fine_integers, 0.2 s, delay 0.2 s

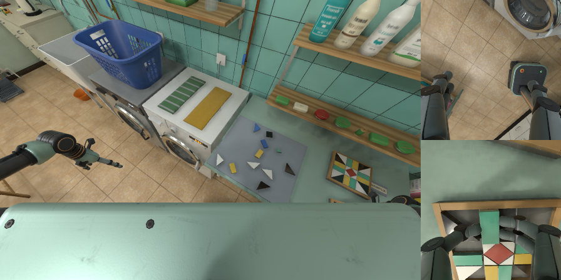R 153 -699 21, 0 0 -100, -30 -95 0, 25, tips 0 -23 130, 12 19 131, -12 19 131. L 345 511 158, 0 0 -100, 0 -100 0, 126, tips 0 75 145, 12 -74 147, -12 -74 147. Base. Camera 118 0 801, 50 0 -87, 0 -100 0
15317,-69872,2115,-31028,4794,31,2492,0,-2267,12980,1152,1944,13076,-1151,1926,13108,34525,51087,15751,31403,-12,-32,12610,0,7513,14545,1151,-7408,14653,-1151,-7408,14653,0,0,0

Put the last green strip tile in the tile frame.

15282,-69772,1747,-31047,4672,41,963,0,-1997,12879,1151,1757,12981,-1152,1678,13014,34534,51100,15738,31399,-12,-32,12610,0,7516,14544,1152,-7410,14652,-1152,-7410,14652,-3,-5,0
